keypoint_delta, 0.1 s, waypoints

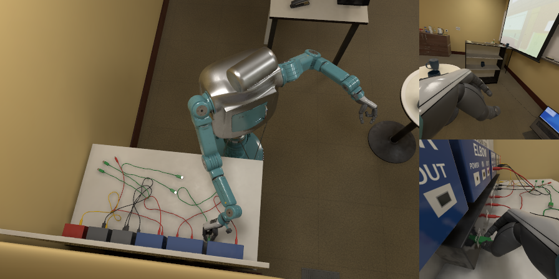R -79 1736 146, -11 72 -68, -97 8 24, 2, tips 13 36 123, 16 60 126, 7 45 62. L 761 1549 724, -2 64 -76, -100 0 3, 17, tips 15 -25 124, 15 -69 125, 6 -43 74. Base. Camera 1781, -4 92 38, 100 4 0

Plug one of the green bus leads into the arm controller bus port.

R499501502507499498498500499t500496500i500504500m500500500 L500501500497499500506499501t499500499i500500500m500499499 B500500500
